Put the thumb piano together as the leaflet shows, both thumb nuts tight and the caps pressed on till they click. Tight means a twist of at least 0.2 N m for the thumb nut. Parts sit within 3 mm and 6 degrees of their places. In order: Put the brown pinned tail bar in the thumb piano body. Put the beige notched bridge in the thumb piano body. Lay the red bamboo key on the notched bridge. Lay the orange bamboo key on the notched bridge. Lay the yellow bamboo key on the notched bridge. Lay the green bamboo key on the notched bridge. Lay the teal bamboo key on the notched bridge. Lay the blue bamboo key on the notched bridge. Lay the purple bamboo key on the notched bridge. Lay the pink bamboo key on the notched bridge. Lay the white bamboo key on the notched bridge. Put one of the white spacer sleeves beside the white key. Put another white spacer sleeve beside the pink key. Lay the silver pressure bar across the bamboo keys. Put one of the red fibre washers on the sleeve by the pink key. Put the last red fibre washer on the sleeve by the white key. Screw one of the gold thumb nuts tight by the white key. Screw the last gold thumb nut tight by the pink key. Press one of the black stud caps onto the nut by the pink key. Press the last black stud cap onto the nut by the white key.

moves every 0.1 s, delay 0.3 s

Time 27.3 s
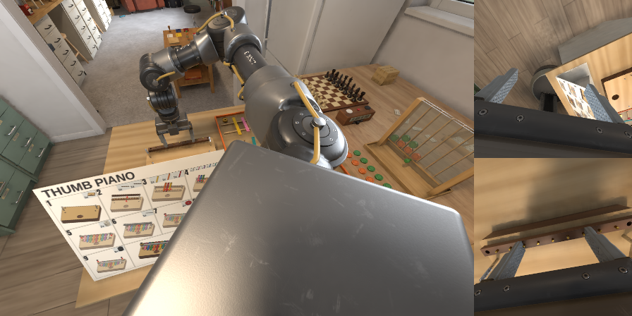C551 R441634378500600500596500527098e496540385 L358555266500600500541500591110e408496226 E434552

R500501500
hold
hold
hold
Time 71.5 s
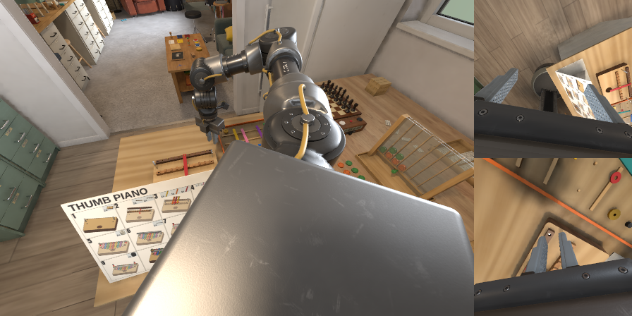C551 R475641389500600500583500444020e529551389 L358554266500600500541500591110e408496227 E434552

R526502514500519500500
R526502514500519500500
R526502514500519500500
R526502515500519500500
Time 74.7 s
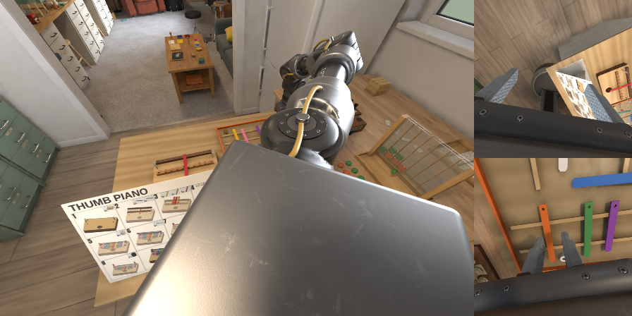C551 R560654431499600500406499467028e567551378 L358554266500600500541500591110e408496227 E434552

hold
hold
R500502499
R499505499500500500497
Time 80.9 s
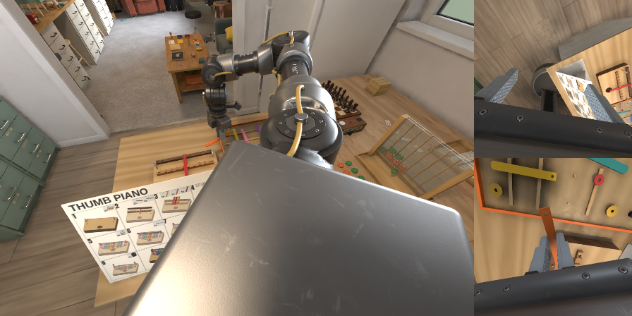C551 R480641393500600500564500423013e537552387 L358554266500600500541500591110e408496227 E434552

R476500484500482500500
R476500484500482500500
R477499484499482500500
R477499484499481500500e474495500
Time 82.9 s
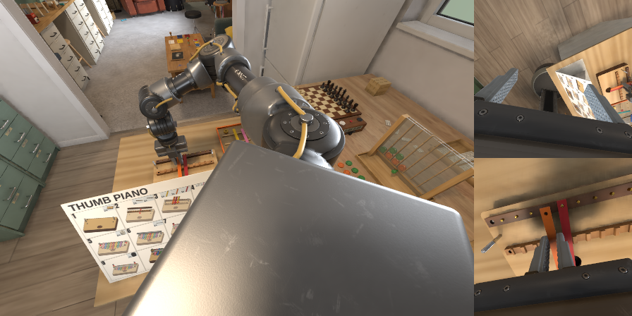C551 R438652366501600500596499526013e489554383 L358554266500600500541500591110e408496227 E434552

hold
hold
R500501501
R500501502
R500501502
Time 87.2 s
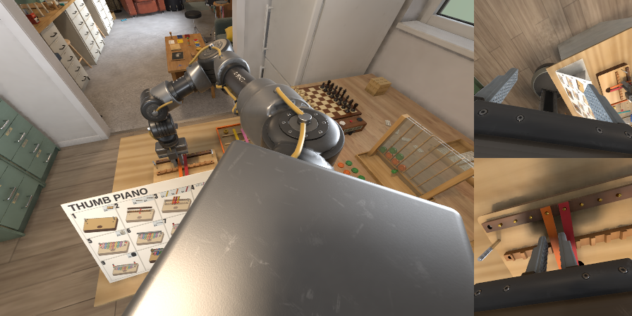C551 R437654366500600500597500525018e488556382 L358554266500600500541500591110e408496227 E434552

R500489500e502491501
R500492500e501492500
Le499499499
R500499500
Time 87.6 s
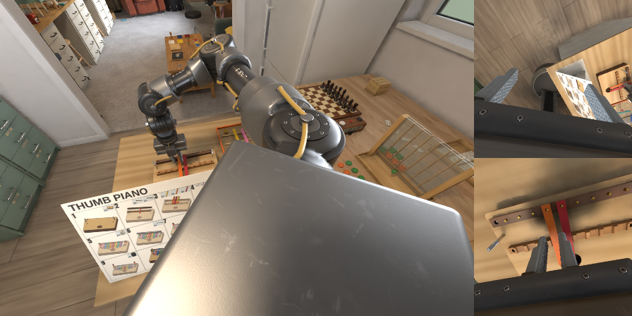C551 R437648366500600500597500525019e489554383 L358554266500600500541500591110e408496227 E434552

hold
R500499500500500501500
hold
hold
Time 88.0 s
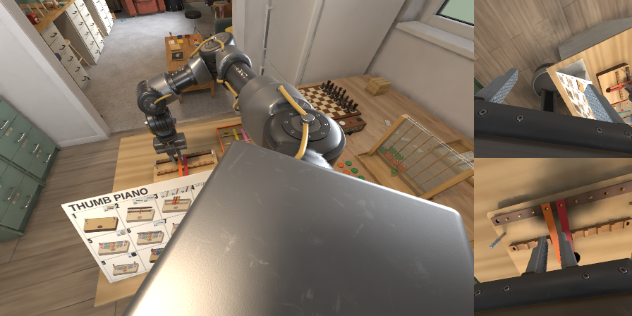C551 R438647366501600500597499525019e490553383 L358554266500600500541500591110e408497227 E434552

R504496503500504500500
R508492508500509500500
R513489512500514500500
R516488514500517500500
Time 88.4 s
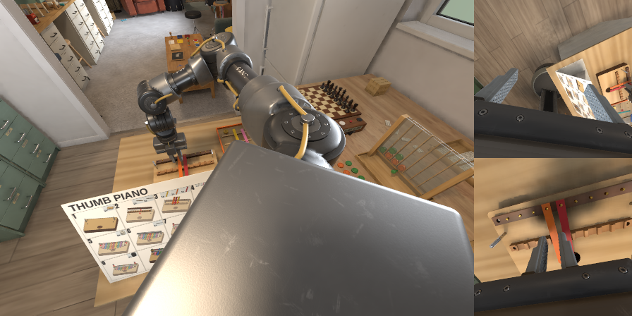C551 R438647366500600500597500524019e490553383 L358554266500600500541500591110e408496227 E434552

R517489514500519500500
R515492513500519500500e516494504
R514495512500519499500
R513497512500519500500
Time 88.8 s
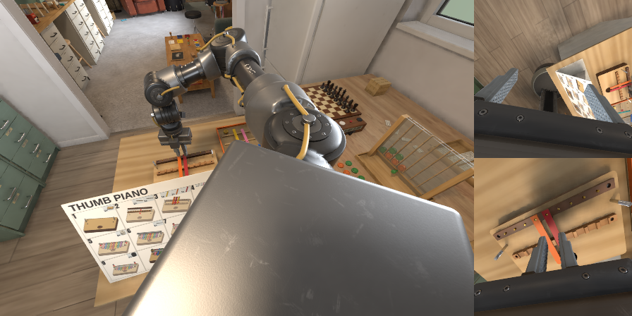C551 R443642371500600500600500503019e496551385 L358554266500600500541500591110e408496227 E434552

R514498512500519500500
R514499511500519500500
R514500510500519500500
R514501510500519500500
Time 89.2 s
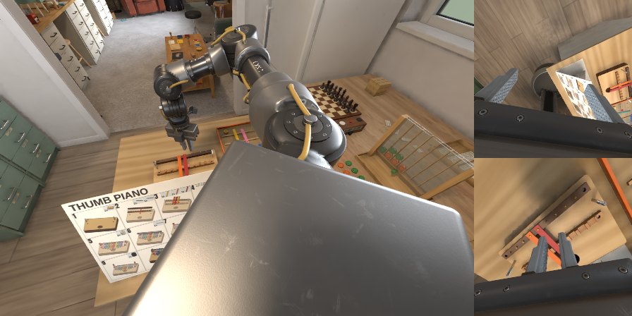C551 R449641377500600500597500475019e504549387 L358554266500600500541500591110e408496227 E434552

R513501510500518500500
R513500511500518500500
R513500511500519500500
R513501511500519500500
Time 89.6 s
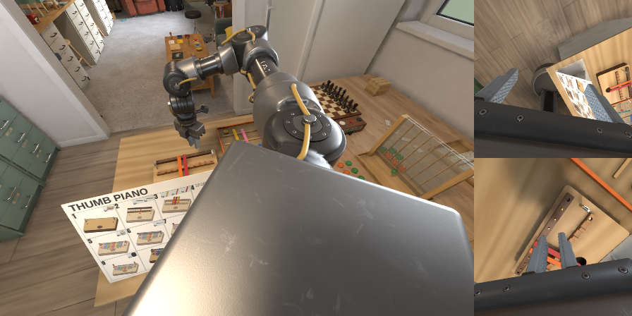C551 R455641381500600500586500450019e510550388 L358554266500600500541500591110e408496227 E434552

R513502510500519500500
R514501510500519500500
R514501511500519500500
R513501511500519500500
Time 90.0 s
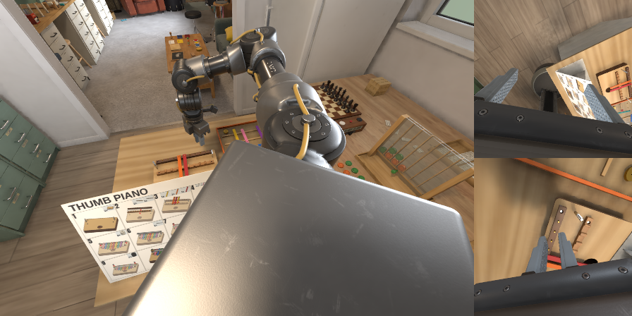C551 R460641386500600500569500428019e516551389 L358554266500600500541500591110e408496227 E434552

R513501510500519500500
R513502510500519500500
R513502510500519500500e510498500
R513502509500519500500
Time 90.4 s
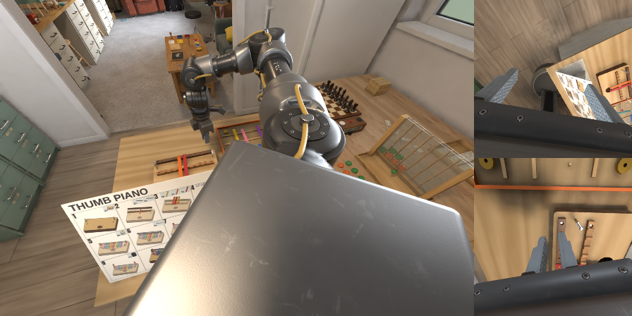C551 R466642390500600500547500412019e522551389 L358554266500600500541500591110e408496227 E434552

R513502509500519500500
R513503509500518500504
R513503509500519500500
R514503508500519500500
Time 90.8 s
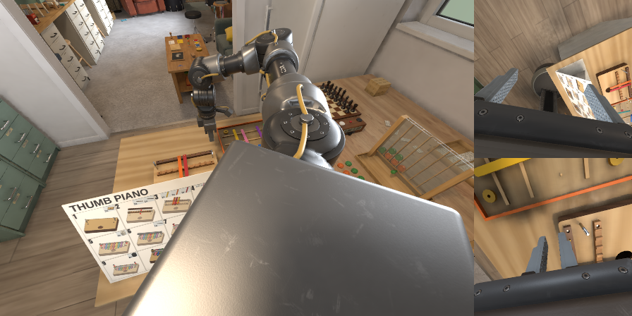C551 R472643394500600500520500402019e527551389 L358555266500600500541500591110e408497226 E434552

R513503508500518500500
R512503509500519500500
R511504509500519500500
R512504509500519500500
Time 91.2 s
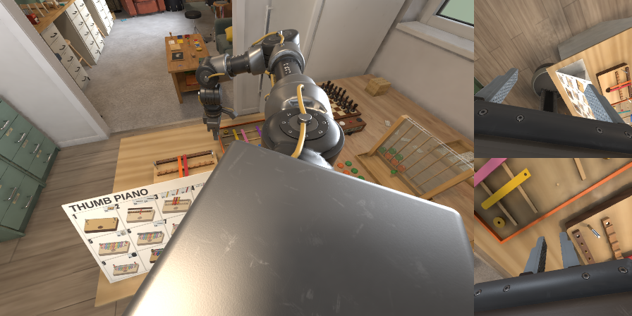C551 R477644398500600500493500400023e531552388 L358555266500600500541500591110e407497226 E434552

R513504509500519500500
R513504509500519500500
R512505508500518500500
R513505508500518500505
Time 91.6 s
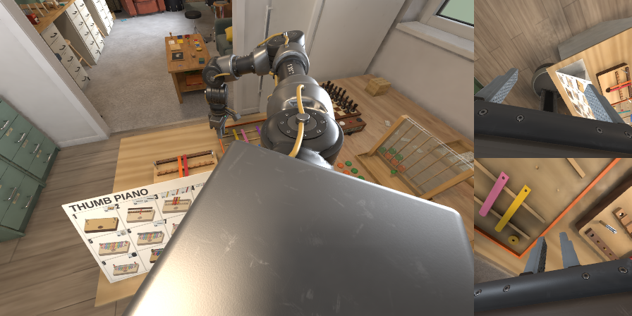C551 R482646402500600500466500406023e535553388 L358555266500600500541500591110e408497226 E434552

R513505508500519500500
R513505508500519500503
R512505508500519500500
R512505508500519500500
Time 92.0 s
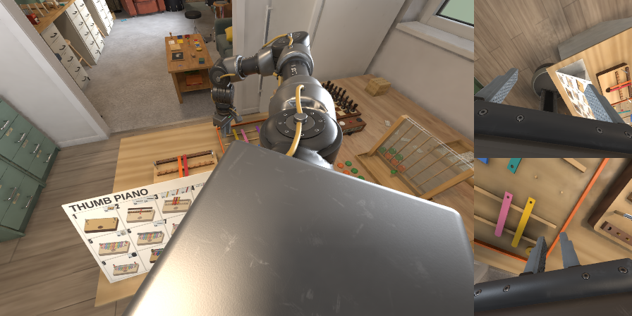C551 R488648406500600500442500419025e538553387 L358555266500600500541500591110e408497226 E434552

R513505508501519500500
R513506508501519500500
R512506509500519500500
R513507509500519500500
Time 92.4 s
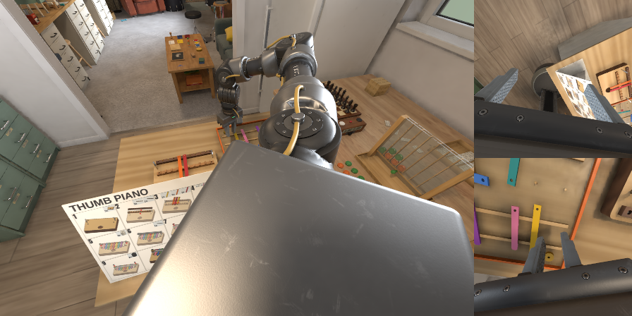C551 R493651409500600500421500438026e541553387 L358555266500600500541500591110e407497226 E434552

R511508508500517500506
R509509507500515500500
R507512504500510500500
R504513502500504500496
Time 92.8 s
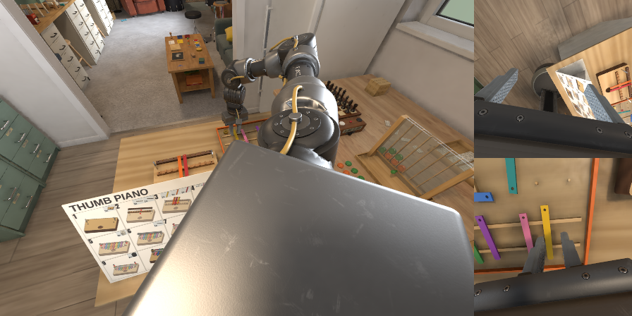C551 R498654413500600500407500462026e543554386 L358555266500600500541500591110e407497226 E434552

R501509500
hold
R500500499
hold
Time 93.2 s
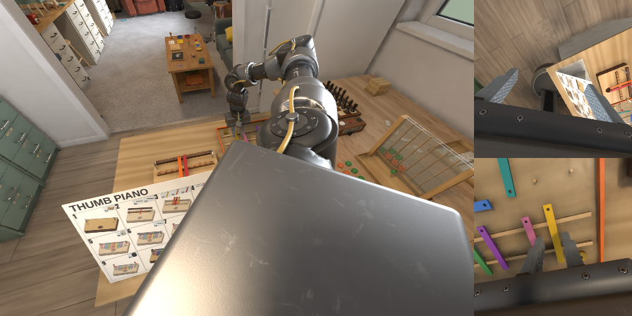C551 R500658415500600500404500473028e543555386 L358555266500600500541500591110e407497226 E434552

hold
hold
R500502500
R499505500500500500497
R499508500500500500507
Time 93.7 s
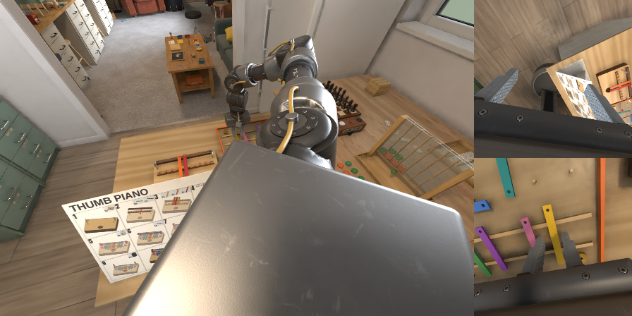C551 R500659414500600500404500473028e543556386 L358555266500600500541500591110e407497227 E434552

R499510500
R500510500
R500509500
R500507500
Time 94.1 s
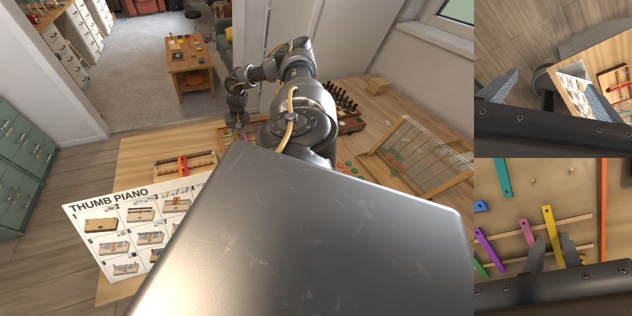C551 R500661415500600500404500473025e542556386 L358555266500600500541500591110e407497226 E434552

R500505499
hold
R500501500
hold
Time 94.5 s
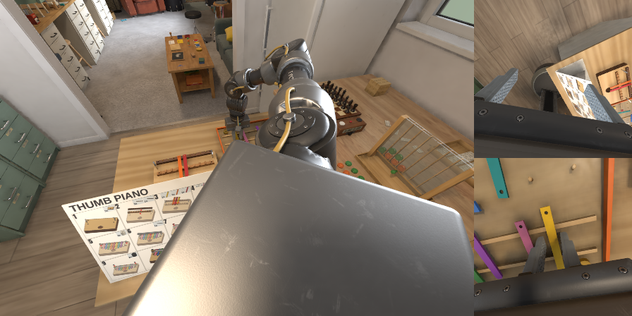C551 R500665415500600500404500473025e540558387 L358555266500600500541500591110e407497226 E434552

hold
hold
R500499500501500500494
R500498500
R500498499500500500500
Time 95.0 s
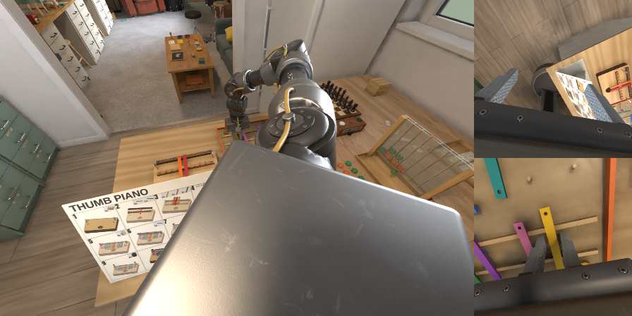C551 R500666415500600500404500473025e540558387 L358555266500600500541500591110e408497226 E434552

R500499499500500500504
R500500500500500500515
hold
R500500500500500500497
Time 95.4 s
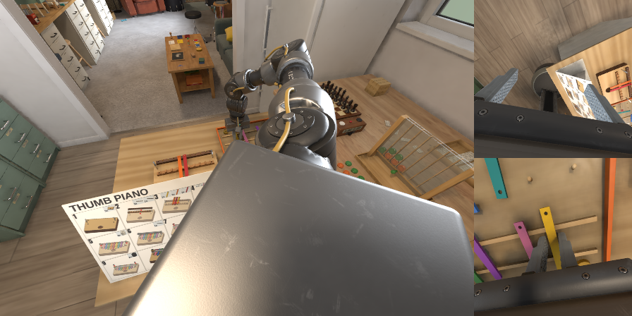C551 R500665414500600500404500473018e540558387 L358555266500600500541500591110e407497226 E434552

hold
hold
hold
hold
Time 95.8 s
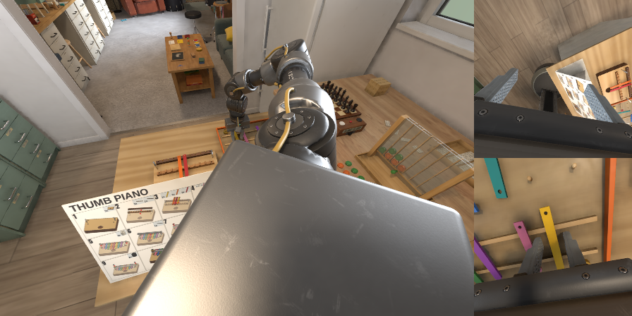C551 R500665415500600501404500473027e540558387 L358555266500600500541500591110e408497226 E434552

R500500499500500500481
hold
hold
hold
hold
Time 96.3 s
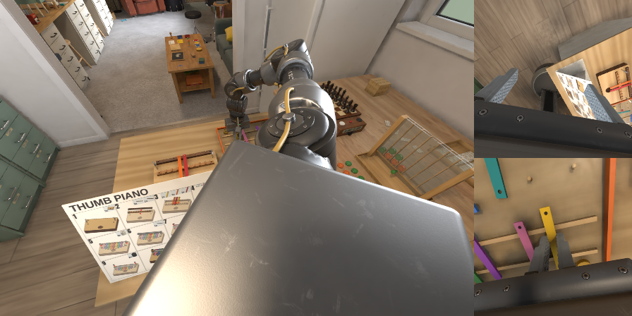C551 R500665415500600501404500473013e540558387 L358555266500600500541500591110e408497226 E434552

hold
R500489500
R500479500500499500500
R496473496500494500500
R492472492500488500500
R489477490500484500500
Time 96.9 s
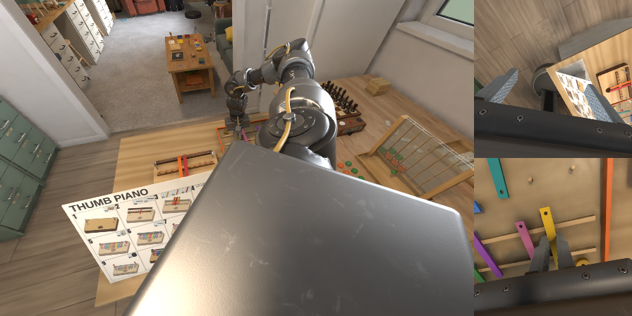C551 R500662414500600501404500473013e541557386 L358555266500600500541500591110e408497226 E434552

R488485490499483500500
R488491491499482499500
R487492492500482499500
R487493491500482500500
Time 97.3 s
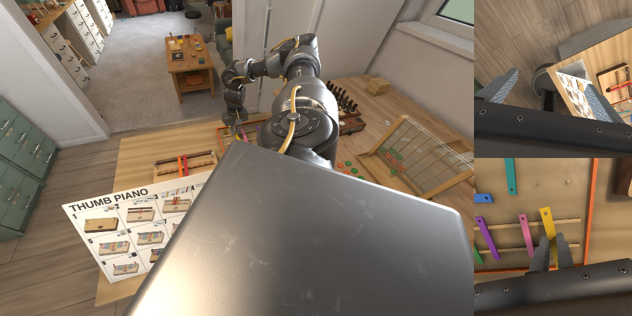C551 R497652411499600501410500456013e544554386 L358555266500600500541500591110e407497227 E434552

R487493490500482500500
R487494491500481500500
R487494492500482500500
R487494491500482500500
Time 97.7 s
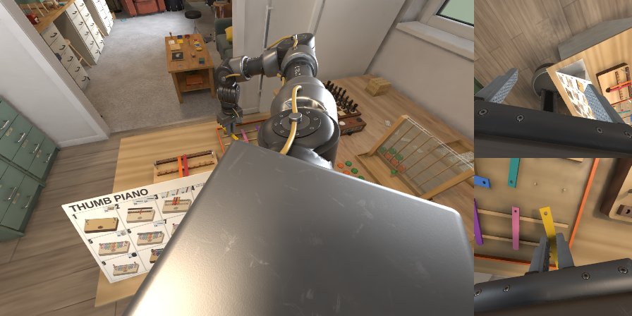C551 R492649408500600500425500434013e542554386 L358555266500600500541500591110e408497226 E434552

R487494490500482500500
R488494490500481500500
R488494490499482500500
R488494490500482500500
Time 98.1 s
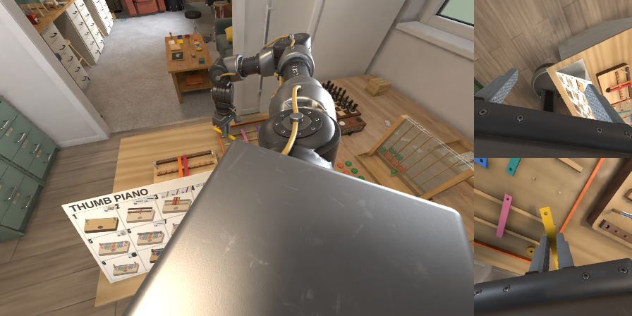C551 R486647404500600501445500417013e539554387 L358555266500600500541500591110e408497226 E434552

R488494490500482500500
R488495490500482500500
R489496491500482500500e490496502
R489497491500481500500
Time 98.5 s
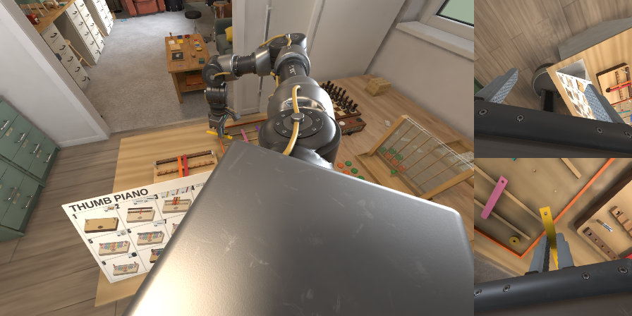C551 R481644400500600500469500405013e536554388 L358555266500600500541500591110e408497226 E434552

R489497491500482500500
R490497490500482499500
R490497491500482500500
R490499491500482500500
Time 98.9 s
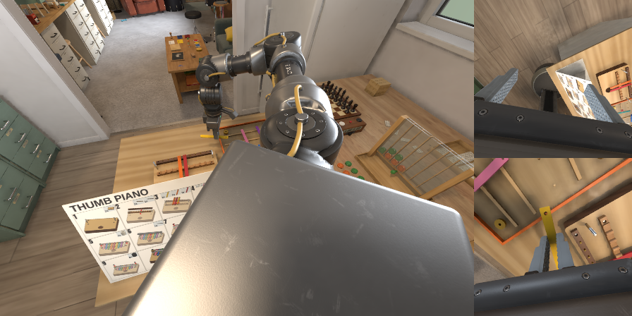C551 R476643396500600500496500400013e533553388 L358555266500600500541500591110e407497226 E434552

R490500490500482500500
R490500490500481500500
R491499491500483500500
R494499494500489500500
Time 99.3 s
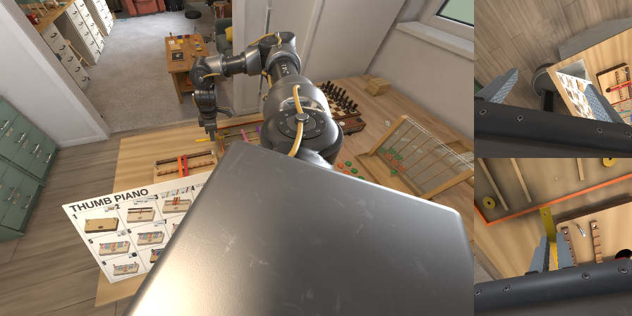C551 R472642392500600500522500402013e529553388 L358555266500600500541500591110e407497226 E434552

hold
hold
hold
R497500496500493500500
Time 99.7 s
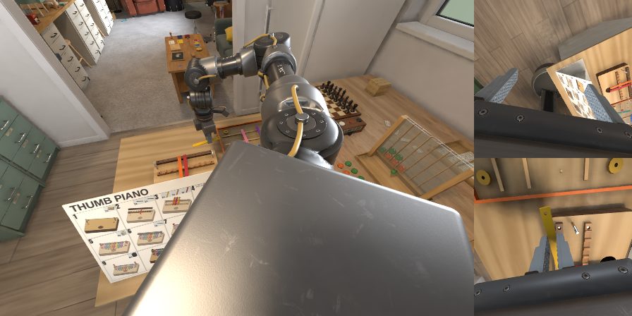C551 R469642389500600500540500409013e526554389 L358555266500600500541500591110e407497226 E434552

R493500492500485500500
R491499490500482500500
R491499490500482500500
R491499490500481500500
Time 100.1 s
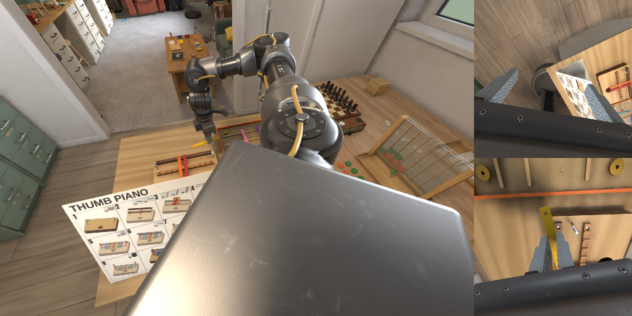C551 R468642389500600500544500410013e525554389 L358555266500600500541500591110e407497226 E434552

R491500490500482500500e488495501
R490500490500482500500e487492500 Le501500500
R491499491500482500500e488494500
R491499491500482500500
